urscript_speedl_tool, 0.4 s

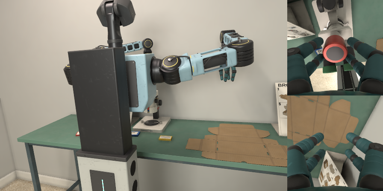R 447 163 1104, 0 100 0, 6 0 100, 40, tips 19 -28 131, 19 28 131, -19 28 131, -19 -28 131. L 27 161 1308, 0 100 1, 84 0 -54, 42, tips 19 29 131, 19 -29 131, -19 -29 131, -19 29 131. Base. Camera 1262, -1 20 98, 100 7 0

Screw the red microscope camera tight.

speedl(in_tool([0.000, 0.000, 0.000, 0.00, 0.00, 0.00]), a=5) # right
rq_move(164) # right
set_thumb([0.000, 0.000, 0.000]) # right
set_index([0.000, 0.000, 0.000]) # right
set_middle([0.000, 0.000, 0.000]) # right
set_ring([0.000, 0.000, 0.000]) # right
speedl(in_tool([-0.001, 0.001, -0.001, 0.00, 0.00, -0.36]), a=5) # left
rq_move(181) # left
set_thumb([0.002, -0.018, 0.000]) # left
set_index([0.000, 0.013, 0.000]) # left
set_middle([0.000, 0.013, 0.000]) # left
set_ring([0.000, -0.015, 0.000]) # left
set_base([0.000, 0.000, 0.000])
